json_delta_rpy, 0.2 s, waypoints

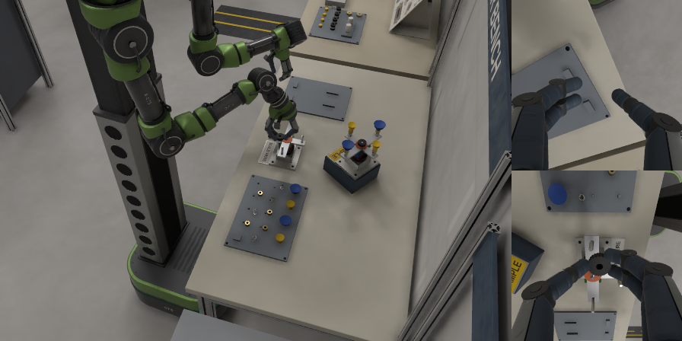R 384 105 181, -1 -1 -100, -99 -17 1, 18, tips 0 -17 145, 12 17 146, -12 20 147. L 246 489 120, 0 0 -100, -89 46 0, 36, tips 0 27 145, 12 -26 147, -12 -26 146. Base. Camera 709 -1020 1374, -22 61 -76, 94 35 1

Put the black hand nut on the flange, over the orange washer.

{"right": {"position": {"x": 1.6, "y": 37.5, "z": -9.2}, "rotation": {"roll": 0.5, "pitch": -0.2, "yaw": 12.5}, "grip": 0.02, "thumb": {"thumb_x": 0.0, "thumb_y": 14.0, "thumb_z": -5.5}, "index": {"index_x": 0.0, "index_y": -11.9, "index_z": -4.4}, "middle": {"middle_x": 0.0, "middle_y": -13.9, "middle_z": -5.0}}, "left": {"position": {"x": -0.3, "y": -0.2, "z": 0.1}, "grip": 0.28, "thumb": {"thumb_x": 0.0, "thumb_y": -0.1, "thumb_z": 0.0}, "index": {"index_x": 0.0, "index_y": -0.1, "index_z": -0.1}, "middle": {"middle_x": 0.0, "middle_y": -0.1, "middle_z": -0.1}}, "base": {"forward": 0.1, "left": -0.1, "turn_left": 0.0}}
